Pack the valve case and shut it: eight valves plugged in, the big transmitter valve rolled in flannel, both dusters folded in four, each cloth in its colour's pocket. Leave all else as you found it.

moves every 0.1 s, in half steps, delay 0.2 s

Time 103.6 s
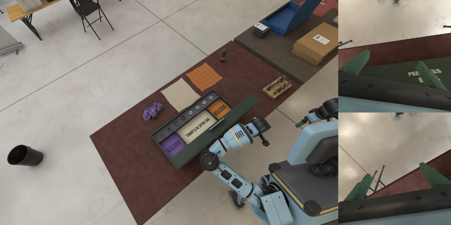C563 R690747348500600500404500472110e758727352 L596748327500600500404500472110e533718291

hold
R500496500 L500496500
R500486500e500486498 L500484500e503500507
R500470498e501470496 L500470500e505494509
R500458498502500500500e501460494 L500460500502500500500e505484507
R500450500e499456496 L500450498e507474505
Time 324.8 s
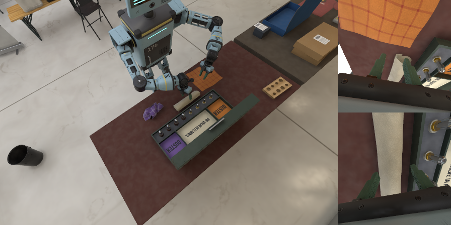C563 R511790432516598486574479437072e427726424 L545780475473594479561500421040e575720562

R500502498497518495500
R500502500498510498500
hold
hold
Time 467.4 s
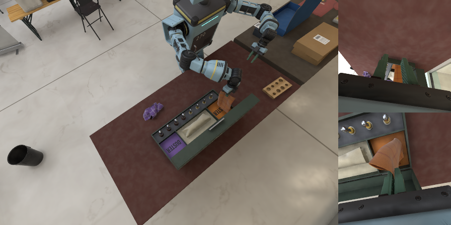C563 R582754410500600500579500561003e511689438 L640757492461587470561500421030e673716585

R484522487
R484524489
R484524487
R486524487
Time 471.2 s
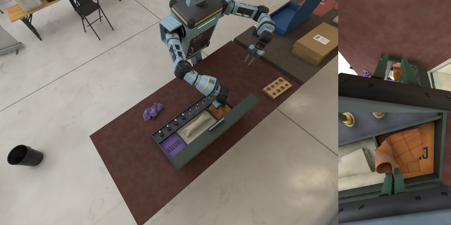C563 R569784400500600500579500561003e503704431 L633757486461587470561500421030e665716579

R527500521 B500484500
R523500518 B500484500
R525500521 B501484500
R525500521 B501484500
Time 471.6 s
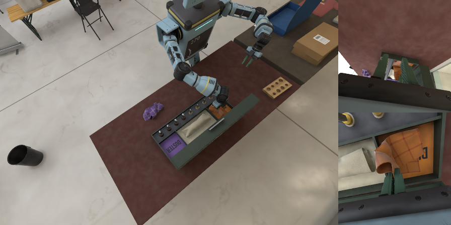C563 R569784400500600500579500561003e502704428 L628757482461587470561500421030e660716575

R523502518 B500484500
R523500518 B500485500
R521498518 B501486500
R520500516 B501488500
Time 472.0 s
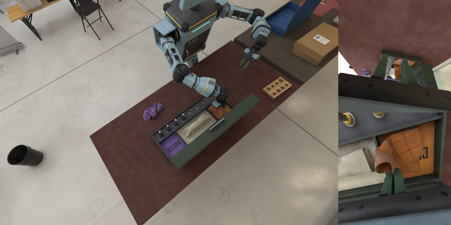C563 R569784399500600500579500561003e500704425 L622757477461587470561500421030e655716570

R518502513 B500489500
R516502513 B500490500
R512498512 B500492500
R508500510 B500493500
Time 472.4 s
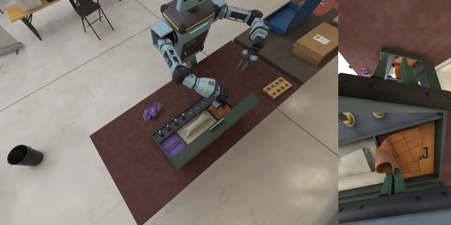C563 R569784399500600500579500561003e499704422 L618757474461587470561500421030e650716567

R509500506 B500495500
R508500503 B500497500
hold
hold
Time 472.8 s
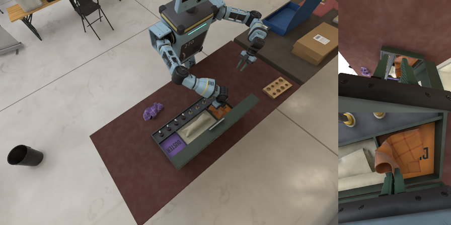C563 R569784400500600500579500561003e499705421 L616757472461587470561500421030e648716565

hold
hold
hold
L490504490502494502503
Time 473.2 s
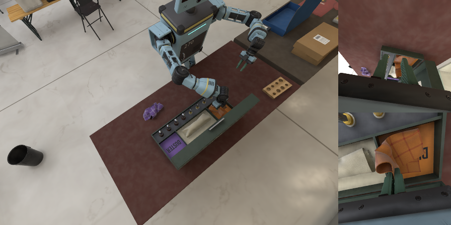C563 R569784400500600500579500561003e499705421 L615757472461587470561500421030e648716565

L479510480504484503493
L469520468505476505500
L463524457505470507494
L460524452507468507500
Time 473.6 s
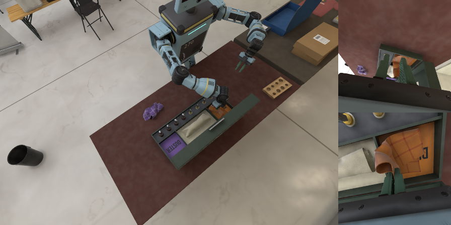C563 R569784400500600500579500561003e499705421 L613759469462587468567502426023e647717563

L462524453507466507495
L462526451507466507500
L464528451507466507496
L464528449507466507500
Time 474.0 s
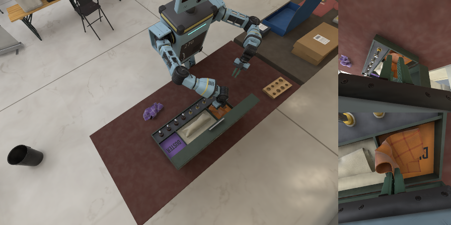C563 R569784400500600500579500561003e499705421 L604764459465586464583510445014e645720554

L464530451507466505500e476510451
L466530449507466505500
L469528448505466507490
L470530450507466507500
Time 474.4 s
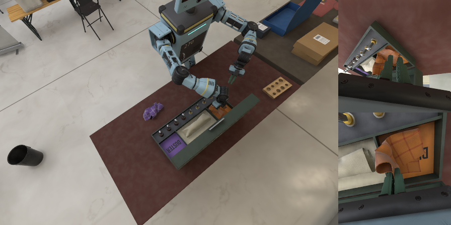C563 R569784400500600500579500561003e499704421 L595771446471587460594518472010e638724540

L470530450507466507500
L470530448503470509500
L473530447499474508500
L477528445497478508500
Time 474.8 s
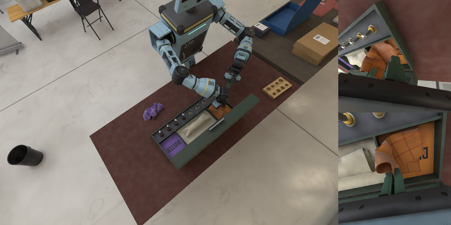C563 R569784400500600500579500561003e499705421 L590777436476588458597524493000e632728532

L477530445497478508500
L479532446499476508500
L481532448499476508500e457512466
L486530463497482506500
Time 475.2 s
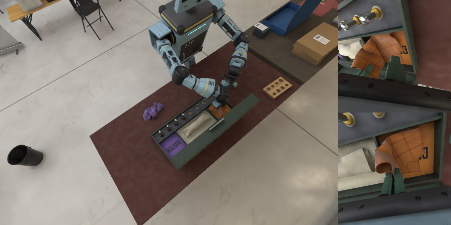C563 R569784400500600500579500561003e499705421 L584784424478585453595530510000e623732524

L493528481497488504500
L498526489
L497526491
L495526493
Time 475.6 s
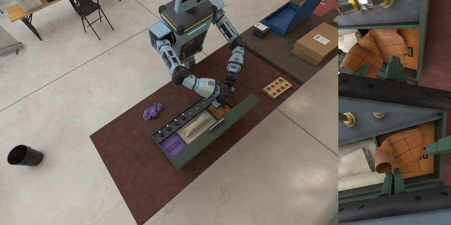C563 R569784400500600500579500561003e499705421 L582790417481584450592534521000e616735518

L497526495
L499526496
L496526497
L498522498
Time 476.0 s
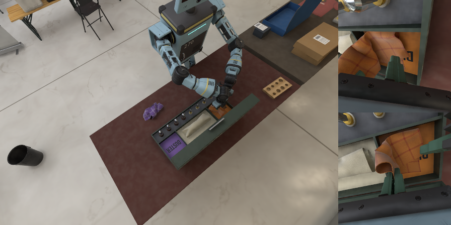C563 R569784400500600500579500561003e499705421 L581797416481584449592534521000e612738517

L500514498
L500506498
hold
hold
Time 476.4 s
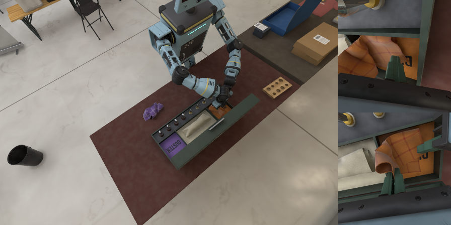C563 R569784400500600500579500561003e499705421 L581800415481584449592534521000e610740517

hold
L500504500
L502506500
L502510498
L500514498
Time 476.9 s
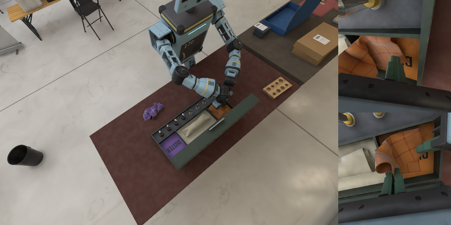C563 R569784400500600500579500561003e499705421 L581801415481584449592534521000e610740517

L498514498
L500510500
L502506500
L502508500
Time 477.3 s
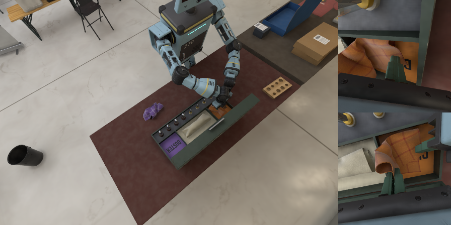C563 R569784400500600500579500561003e499705421 L581803415481584449592534521000e609741516

hold
hold
L502506498
L503506496
L505504493
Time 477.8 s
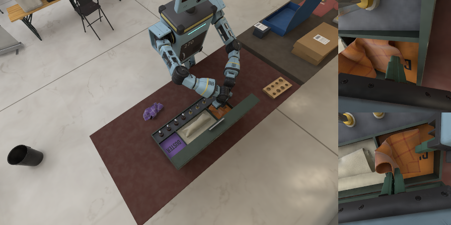C563 R569784400500600500579500561003e499705421 L581803415480584449592534521000e608741516

L508504491
L508504489
L506504487
L506504487
